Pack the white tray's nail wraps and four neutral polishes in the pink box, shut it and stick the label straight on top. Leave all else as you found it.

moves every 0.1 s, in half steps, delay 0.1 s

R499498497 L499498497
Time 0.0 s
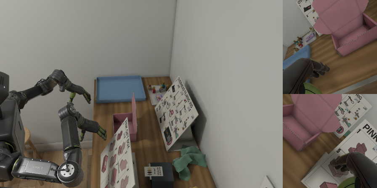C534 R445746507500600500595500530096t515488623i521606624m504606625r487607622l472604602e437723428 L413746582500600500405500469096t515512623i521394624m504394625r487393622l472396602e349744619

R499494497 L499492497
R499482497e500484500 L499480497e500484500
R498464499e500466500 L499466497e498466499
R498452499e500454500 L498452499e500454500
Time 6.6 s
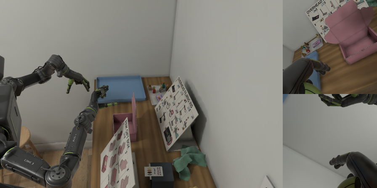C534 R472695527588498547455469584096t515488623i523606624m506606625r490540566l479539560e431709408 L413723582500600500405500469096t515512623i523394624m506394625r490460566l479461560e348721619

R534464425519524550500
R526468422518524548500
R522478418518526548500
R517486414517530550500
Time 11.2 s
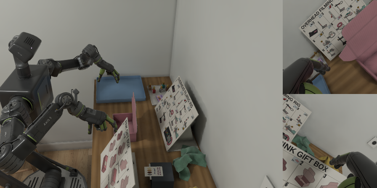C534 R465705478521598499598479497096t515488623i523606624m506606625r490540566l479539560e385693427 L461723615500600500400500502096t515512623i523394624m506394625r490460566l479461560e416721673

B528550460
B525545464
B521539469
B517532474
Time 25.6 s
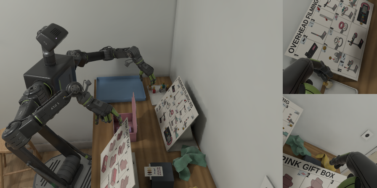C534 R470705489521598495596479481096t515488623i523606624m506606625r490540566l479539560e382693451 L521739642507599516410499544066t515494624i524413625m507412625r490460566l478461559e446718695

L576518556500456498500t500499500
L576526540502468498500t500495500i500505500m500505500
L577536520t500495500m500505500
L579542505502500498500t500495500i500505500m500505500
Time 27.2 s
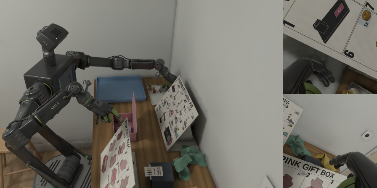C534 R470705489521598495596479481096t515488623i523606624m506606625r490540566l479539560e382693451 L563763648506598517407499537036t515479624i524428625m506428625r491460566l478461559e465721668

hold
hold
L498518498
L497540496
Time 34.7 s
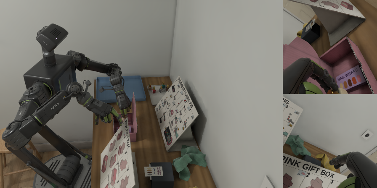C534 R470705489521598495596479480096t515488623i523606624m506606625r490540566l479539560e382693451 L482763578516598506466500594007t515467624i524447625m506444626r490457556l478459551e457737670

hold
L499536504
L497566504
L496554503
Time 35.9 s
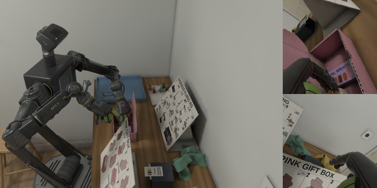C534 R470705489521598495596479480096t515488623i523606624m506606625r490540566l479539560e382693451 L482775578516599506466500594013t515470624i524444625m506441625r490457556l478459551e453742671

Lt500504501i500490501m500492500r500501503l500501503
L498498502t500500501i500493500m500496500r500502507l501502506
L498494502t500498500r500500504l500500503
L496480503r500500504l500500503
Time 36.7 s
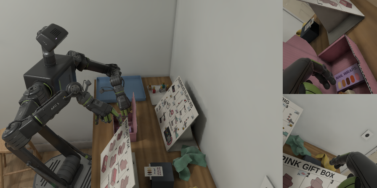C534 R470705489521598495596479480096t515488623i523606624m506606625r490540566l479539560e382693451 L482760579516598506466500594025t515473624i524433625m506433625r490459565l479461559e457736671

L477414539500506500500
L471426558
L475438568
L495452569500490500500
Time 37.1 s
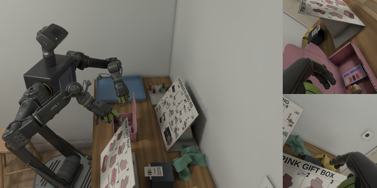C534 R470705489521598495596479481096t515488623i523606624m506606625r490540566l479539560e382693451 L477744590517598505468500595025t515473624i524433625m506433625r490460566l479461560e456727679

L519466570500476500500e474464550
L546478569500460502500
L565486564500448502500
L577490560500440500500
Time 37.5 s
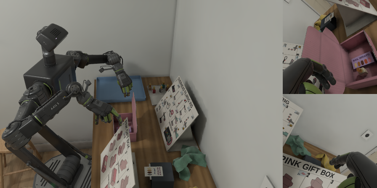C534 R470705489521598495596479481096t515488623i523606624m506606625r490540566l479539560e382693451 L486738605514599510443500582025t515473624i524433625m506433625r490460566l479461560e452721689

L585492561502436500500
L587494563502436500500
L585494565502436498500
L576496569500440498500
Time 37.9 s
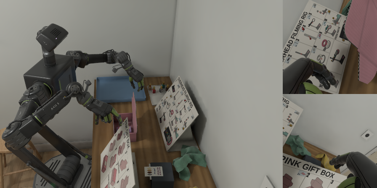C534 R470705489521598495596479480096t515488623i523606624m506606625r490540566l479539560e382693451 L505737619507598516411500545025t515473624i524433625m506433625r490460566l479461560e453720688

L564502570500444498500t500501500m500499500
L551510576502448498500
L537520582502452500500t500501500i500498500m500499500
L528528589502458500500t500501500m500499500
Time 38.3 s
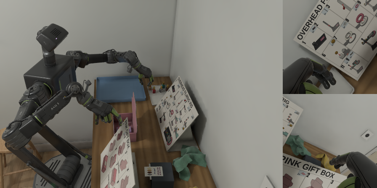C534 R470705489521598495596479481096t515488623i523606624m506606625r490540566l479539560e382693451 L516740636501599517400500506026t515474624i524433625m506432625r490460566l479461560e452720689

L523532594502462498500t500502500i500498500m500498500
L519534594500464498500e470496530
L514536593500464500500t500502500i500498500m500498500
L516538591500464500500
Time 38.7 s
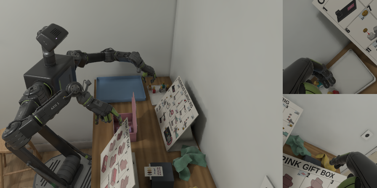C534 R470705490521598495596479481096t515488623i523606624m506606625r490540566l479539560e382693451 L521748657496599517403500478030t515476624i524431625m506430625r490460566l479461560e445719695

L518540590500464500500t500502500i500498500m500498500
L517538595502464500500m500499500
L516536601502464498500t500502500i500498500m500498500
L512536601500466498500
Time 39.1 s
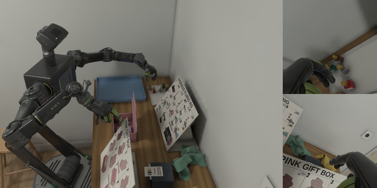C534 R470705489521598495596479481096t515488623i523606624m506606625r490540566l479539560e382693451 L525757678491598515413500452034t515478624i524429625m506428625r490460566l479461560e441720698

L511532593500468500500
L506518558502480500500
hold
hold
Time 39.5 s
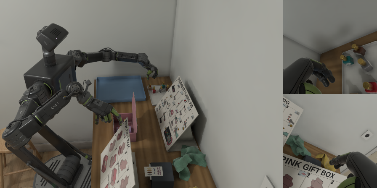C534 R470705490521598495596479481096t515488623i523606624m506606625r490540566l479539560e382693451 L526762691489598514421500439036t515478624i524427625m506427625r490460566l479461560e440721699

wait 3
L498498498
hold
hold
L498498498
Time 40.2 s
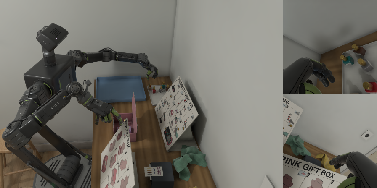C534 R470705490521598495596479481096t515488623i523606624m506606625r490540566l479539560e382693451 L526762691489598514421500439036t515478624i524427625m506427625r490460566l479461560e440721699

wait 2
L497520492
L498542484
L498548486e501510496
L497542492
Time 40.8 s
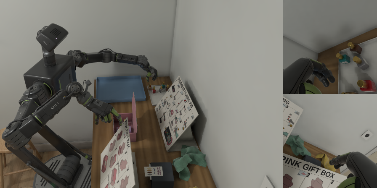C534 R470705490521598495596479481096t515488623i523606624m506606625r490540566l479539560e382693451 L526768688489598514421500439036t515478624i524427625m506427625r490460566l479461560e441723698

L496528497
L497518496
L500508498
hold
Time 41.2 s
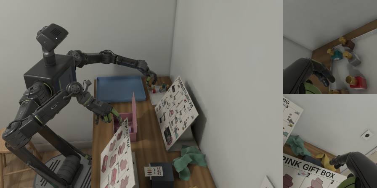C534 R470705490521598495596479481096t515488623i523606624m506606625r490540566l479539560e382693451 L526774688489598514421500439036t515478624i524427625m506427625r490460566l479461560e440725697

hold
Lt500495500i500504500m500505500
hold
Lt500495500i500504500m500505500
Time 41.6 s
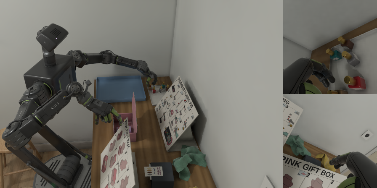C534 R470705490521598495596479481096t515488623i523606624m506606625r490540566l479539560e382693451 L526774688489598514421500439029t515475624i524430625m506431625r490460566l479461560e440725697

Lt500496500i500504500m500505500
Lt500496500i500504500m500505500
Lt500496500i500504500m500505500
Lt500496500i500504500m500506500
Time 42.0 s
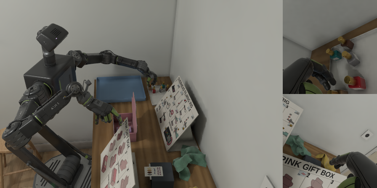C534 R470705490521598495596479481096t515488623i523606624m506606625r490540566l479539560e382693451 L526774688489598514421500439019t515470624i524435625m506437626r490460566l479461560e440725697

Lt500496500i500504500m500506500
Lt500496500i500504500m500506500
Lt500498500i500504500m500501499
L498494500t500501500i500504500m500500499
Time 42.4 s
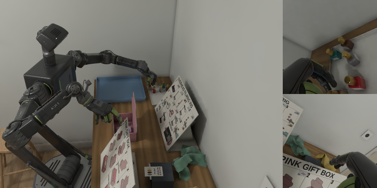C534 R470705490521598495596479481096t515488623i523606624m506606625r490540566l479539560e382693451 L526774688489598514421500439012t515468625i524440625m506442626r490460566l479461560e440725697

L498478498i500504500
L496458499i500504501
L496442501i500505500
L498436502i500506500
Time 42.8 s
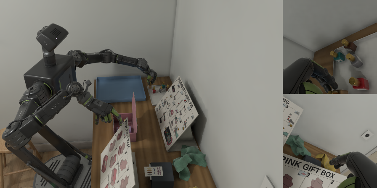C534 R470705490521598495596479481096t515488623i523606624m506606625r490540566l479539560e382693451 L525767688489598514421500439011t515469625i524445626m506441625r490460566l479461560e440722698

L498434502t500494499i499502499m500502499
L498440502t501490497i499503498m500505498r500500498l500499498
L500462502500498500500t501486496i499504498m500507498r500500497l500500497
Lm499507497l501500497
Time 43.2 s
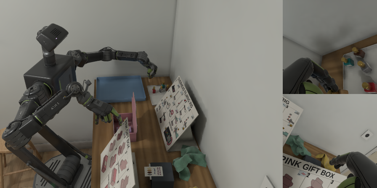C534 R470705490521598495596479481096t515488623i523606624m506606625r490540566l479539560e382693451 L526755688489598514421500438005t516465624i524449625m507441625r490460564l479461558e442719698

L498498500t500490497i499503499m499508497r500500497l501500497
Lr500500497
L497496492500502500500l500500498
L488488457500508500500m500508496r500500497l500500498
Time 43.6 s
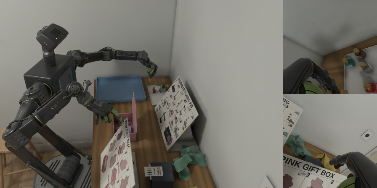C534 R470705490521598495596479481096t515488623i523606624m506606625r490540566l479539560e382693451 L526755688489598514421500439004t516465624i523450624m506441626r491460561l479461555e442719698

L479478418500516500500
L475470402500518500500t499491497r500499497l500499498
L473468401500518500500e522500483
L469468401500518500500e525498478
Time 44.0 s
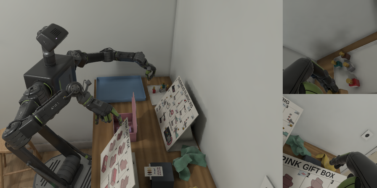C534 R470705489521598495596479480096t515488623i523606624m506606625r490540566l479539560e382694451 L521750668492598515414501449004t516465624i523450624m506441625r491459558l479460552e445720695

L467472402498518500500i500501499r499499499l500499499
L467476404498520500500
L465482406500524502500
L458484409500530502500r500499499l500499499
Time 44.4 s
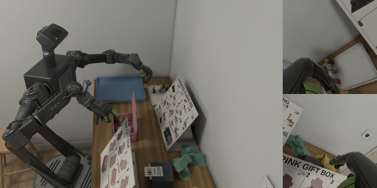C534 R470705489521598495596479481096t515488623i523606624m506606625r490540566l479539560e382693451 L514745646494598517407500464004t516465624i523450624m506441625r490458557l479459551e451722689

L450486410500536500500
L438490413500544500500
L432494416498548502500e507490493
L432494416498550502500e511480494
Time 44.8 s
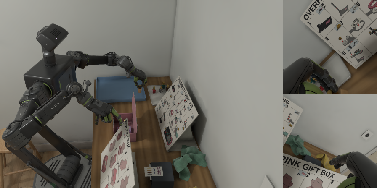C534 R470705489521598495596479481096t515488623i523606624m506606625r490540566l479539560e382693451 L501743626499598518400500495004t516465624i523450624m506441625r490458556l478458551e454722685

L434490416500550500500e518490483
L434488416500552500500e522502471
L438486415498550502500e525502462
L444492415498544502500t498491497i499500500m500509496r500499500e528502454
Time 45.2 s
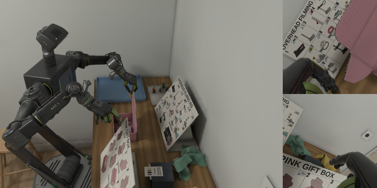C534 R470705489521598495596479481096t515488623i523606624m506606625r490540566l479539560e382693451 L488741607506598517406500534004t516465624i523450624m506441625r490458556l478458551e459721679

L450502416498538500500e530490452
L467514416500526500500e532492441
L483520416500512500500
L498524409498500500500
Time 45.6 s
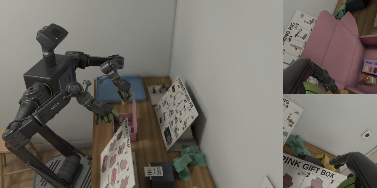C534 R470705489521598495596479481096t515488623i523606624m506606625r490540566l479539560e382693451 L481743588510598516415500552004t515465624i523449624m507441625r490457556l478458551e466721665

L506528406498492500500
L508532406498486500500
L508534406498484500500
L508536412500484500500e506506406
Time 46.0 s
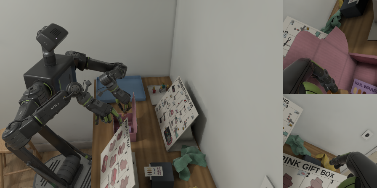C534 R470705489521598495596479480096t515488623i523606624m506606625r490540566l479539560e382693451 L482751566507598516410499544004t515465624i523449624m507441625r490457556l478458551e470725642

L510538422500486498500e506486425
L507550451498490498500e500496456
L505556479
L502538498
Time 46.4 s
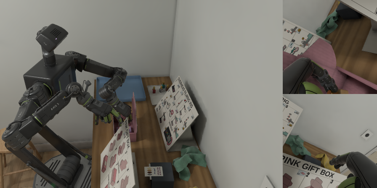C534 R470705489521598495596479480096t515488623i523606624m506606625r490540566l479539560e382693451 L484762554506598517407499538004t515465624i523449624m507441625r490457556l478458551e470726631

Li501500501m499509496
hold
L498498502
hold
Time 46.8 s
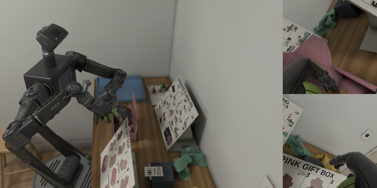C534 R470705489521598495596479481096t515488623i523606624m506606625r490540566l479539560e382693451 L484764554506598516407500538005t515465624i524449625m507441625r490457556l478458551e470726632

hold
L501498504
L501498506m499510495
hold
hold
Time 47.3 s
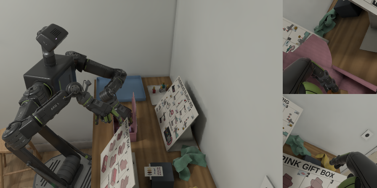C534 R470705489521598495596479480096t515488623i523606624m506606625r490540566l479539560e382693451 L485764555506598516407500538004t515465624i524449625m506442625r490457556l478458551e470727632

hold
L498534502
L498566502
L498554502
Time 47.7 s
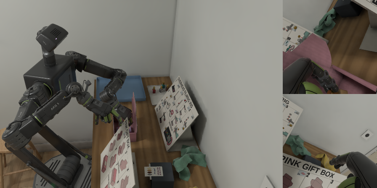C534 R470705489521598495596479481096t515488623i523606624m506606625r490540566l479539560e382693451 L484769555506598516407500538004t515465624i524449625m506442625r490457556l478458551e468730633

L498524502
L499508504
Lt499493498m500507496
Lt500498499m500502499
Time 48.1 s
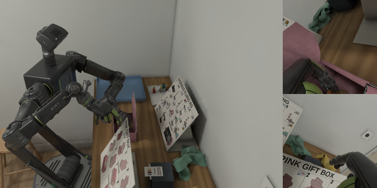C534 R470705489521598495596479481096t515488623i523606624m506606625r490540566l479539560e382693451 L484775555506598516407500538004t515465624i524449625m506442625r490457556l478458551e468732633

Lt500501500i500499500m500499500
Lt500503500i500496500m500497500
Lt500505500i500494500m500495500
Lt500509500i500485500m500491500r500502503l500502504
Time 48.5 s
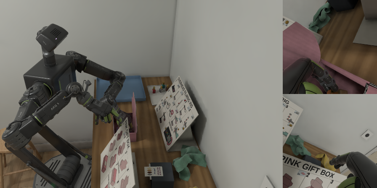C534 R470705489521598495596479480096t515488623i523606624m506606625r490540566l479539560e382693451 L485775555506598516407500538011t515468624i524446625m506438625r490457556l478458551e468732633

Lt500505500m500495500r500503504l500501503
Lt500502500r500502507l501502506
L498494500l500501503
L498478502r500501503l500500503
